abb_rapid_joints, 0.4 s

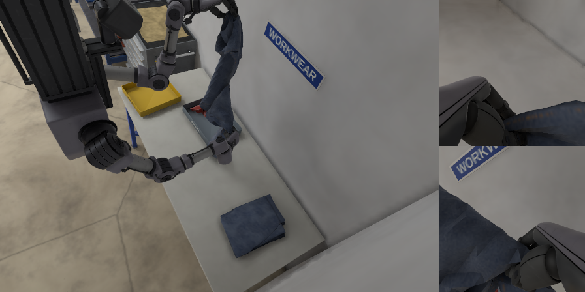R joints 29 -1 69 59 -50 4, 675 -73 1228, 11 88 -45, 99 -6 12, 0, tips 21 56 118, 23 81 129, 5 54 129, -13 68 122, -33 69 110. L joints 72 -17 99 18 -71 -8, 656 47 1843, 77 -49 -42, -36 23 -91, 3, tips 14 -32 124, 21 -50 126, 5 -50 127, -11 -46 121, -28 -48 109. Torso joints 793. Base. Camera 16 -784 2415, 39 43 -81, 86 -49 16
T_ROB_R: MoveAbsJ [29.2,-1.0,69.1,59.3,-50.1,3.6], vmax, fine, tool0;
T_ROB_R: g_MoveTo 0.0;
T_ROB_R: Set_thumb [20.6,56.4,117.9];
T_ROB_R: Set_index [23.5,80.9,128.9];
T_ROB_R: Set_middle [5.0,53.7,128.5];
T_ROB_R: Set_ring [-12.7,68.3,121.8];
T_ROB_R: Set_little [-32.7,69.4,109.7];
T_ROB_L: MoveAbsJ [71.7,-17.2,98.8,17.8,-71.1,-8.0], vmax, fine, tool0;
T_ROB_L: g_MoveTo 2.6;
T_ROB_L: Set_thumb [14.0,-32.5,124.3];
T_ROB_L: Set_index [20.7,-50.1,125.6];
T_ROB_L: Set_middle [5.0,-49.9,127.3];
T_ROB_L: Set_ring [-10.7,-46.3,121.3];
T_ROB_L: Set_little [-28.2,-47.9,109.4];
Set_torso [792.6];
Set_base [0.0,0.0,0.0];

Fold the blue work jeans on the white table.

T_ROB_R: MoveAbsJ [26.8,3.5,79.9,63.3,-51.4,4.4], vmax, fine, tool0;
T_ROB_R: Set_thumb [19.7,71.7,108.0];
T_ROB_R: Set_index [23.9,79.8,128.6];
T_ROB_R: Set_middle [5.0,36.0,119.3];
T_ROB_R: Set_ring [-12.8,68.3,121.8];
T_ROB_R: Set_little [-32.4,69.5,109.7];
T_ROB_L: MoveAbsJ [71.6,-17.2,98.7,17.8,-70.8,-8.0], vmax, fine, tool0;
T_ROB_L: g_MoveTo 0.0;
T_ROB_L: Set_thumb [19.5,-71.0,105.8];
T_ROB_L: Set_index [18.5,-28.0,115.0];
T_ROB_L: Set_middle [5.0,-36.1,119.2];
T_ROB_L: Set_ring [-10.8,-42.0,119.1];
T_ROB_L: Set_little [-28.4,-48.6,109.4];
